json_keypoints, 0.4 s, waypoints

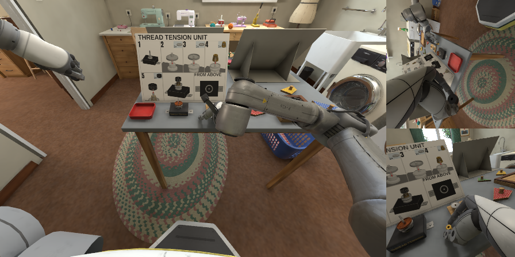R 565 -1 821, 38 60 -71, 84 -54 0, 6, tips 16 36 134, 17 68 135, 7 49 68, -11 47 60. L 553 466 982, 64 31 -71, -10 94 32, 12, tips 15 -30 134, 16 -69 135, 7 -49 69, -11 -46 61. Base. Head 5 46. Camera 134 8 1182, 69 5 -72, 8 -100 0
{"right": {"points": [519.4, -72.5, 906.2, 553.8, 6.2, 821.4, 575.7, -7.8, 821.3], "thumb": [16.2, 36.2, 134.3], "index": [16.9, 67.9, 135.1], "middle": [7.2, 48.7, 67.5], "ring": [-10.8, 47.1, 60.1]}, "left": {"points": [476.9, 429.6, 1066.6, 551.6, 481.5, 986.7, 554.8, 451.0, 976.4], "thumb": [15.2, -30.4, 134.2], "index": [16.5, -69.3, 135.4], "middle": [7.2, -48.6, 68.6], "ring": [-10.7, -46.0, 61.1]}, "base": [0.0, 0.0, 0.000], "head": [0.080, 0.800]}

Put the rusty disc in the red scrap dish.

{"right": {"points": [522.7, -64.1, 955.8, 544.1, 21.9, 871.0, 586.9, -3.4, 870.8], "thumb": [13.9, 19.2, 134.2], "index": [16.7, 82.8, 135.1], "middle": [7.2, 48.0, 77.3], "ring": [-10.8, 44.6, 69.3]}, "left": {"points": [476.7, 429.5, 1066.7, 552.1, 475.6, 984.9, 554.1, 456.7, 978.6], "thumb": [13.2, -38.4, 132.1], "index": [17.5, -61.1, 133.3], "middle": [7.1, -48.7, 68.9], "ring": [-10.7, -45.9, 61.1]}, "base": [-0.1, -0.1, 0.000]}
